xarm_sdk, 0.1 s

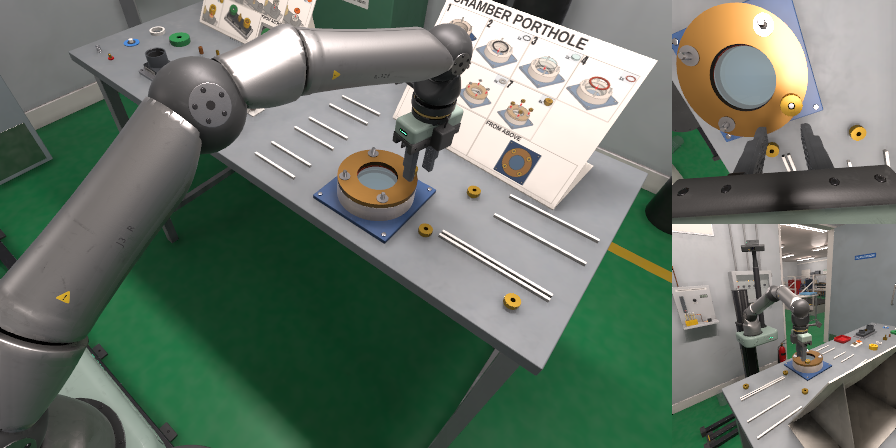R 723 -68 96, 0 0 -100, 97 -25 0, 37. Base. Camera 174 -328 621, 50 41 -76, 66 -75 2
arm.set_servo_cartesian([722.7, -67.7, 96.4, 179.8, -0.1, 75.7])
arm.set_gripper_position(289)
base.move(0.0, 0.0, 0.0)

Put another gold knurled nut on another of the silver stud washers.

arm.set_servo_cartesian([711.1, -84.5, 96.6, 179.8, -0.1, 98.7])
